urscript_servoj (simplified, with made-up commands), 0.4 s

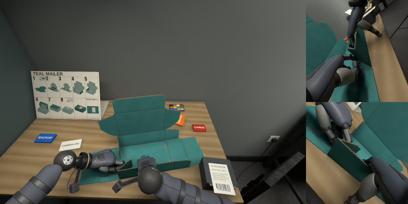R joints 25 12 -68 109 -2 -89 53, 397 45 879, -1 -7 -100, 96 27 -3, 96, tips 15 -13 123, 21 106 124, 4 106 125, -13 107 122, -28 104 102. L joints 1 42 -19 104 81 -54 -58, 426 186 869, 10 -23 -97, -39 89 -25, 0, tips 32 -78 94, 28 -110 121, 5 -40 64, -10 -38 59, -22 -37 54. Torso joints 801. Base. Camera 132 2 1523, 77 2 -64, 3 -100 0
right: servoj([0.4389, 0.2026, -1.1937, 1.8985, -0.0417, -1.5477, 0.9315])
right: rq_move(0)
right: set_thumb([0.015, -0.013, 0.123])
right: set_index([0.021, 0.106, 0.124])
right: set_middle([0.004, 0.106, 0.125])
right: set_ring([-0.013, 0.107, 0.122])
right: set_little([-0.028, 0.104, 0.102])
left: servoj([0.0125, 0.7279, -0.3273, 1.8115, 1.4116, -0.9508, -1.0047])
left: rq_move(255)
left: set_thumb([0.032, -0.078, 0.094])
left: set_index([0.028, -0.110, 0.121])
left: set_middle([0.005, -0.040, 0.064])
left: set_ring([-0.010, -0.038, 0.059])
left: set_little([-0.022, -0.037, 0.054])
set_torso([0.801])
set_base([0.000, 0.000, 0.0000])

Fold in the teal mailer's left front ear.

right: servoj([0.4415, 0.1966, -1.1821, 1.8617, 0.0054, -1.5445, 0.9144])
right: set_middle([0.006, 0.108, 0.126])
right: set_ring([-0.013, 0.106, 0.122])
left: servoj([0.0270, 0.7426, -0.3070, 1.7611, 1.4679, -0.9729, -1.0617])
left: set_index([0.030, -0.111, 0.121])
left: set_ring([-0.010, -0.038, 0.058])
set_base([0.000, 0.000, 0.0001])
